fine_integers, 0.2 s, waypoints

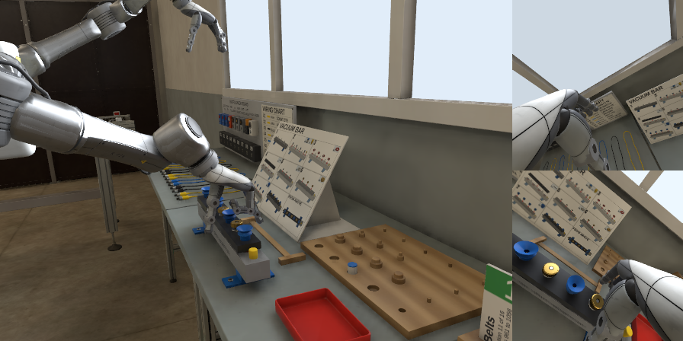R 470 -523 94, -1 0 -100, 98 -19 -1, 73, tips 9 -10 133, 16 111 135, 7 47 80, -11 44 71. L 674 -30 506, 0 0 -100, -100 0 0, 104, tips 9 10 133, 25 -112 135, 6 -113 135, -11 -113 131. Camera 85 -1242 415, 51 82 -24, 84 -54 -5
47029,-52333,9447,-24194,-19857,135,7339,873,-1034,13274,1613,11120,13457,707,4730,7976,-1097,4376,7112,67386,-2954,50568,22214,-22212,-44,10370,877,991,13309,2492,-11246,13485,649,-11256,13531,-1138,-11317,13131

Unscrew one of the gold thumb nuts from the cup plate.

46499,-52155,9508,-24211,-19851,123,7291,844,-1034,13269,1614,11232,13447,703,4667,8039,-1098,4384,7037,67385,-2968,50568,22216,-22213,-43,10370,877,991,13309,2492,-11246,13485,649,-11256,13531,-1138,-11317,13131
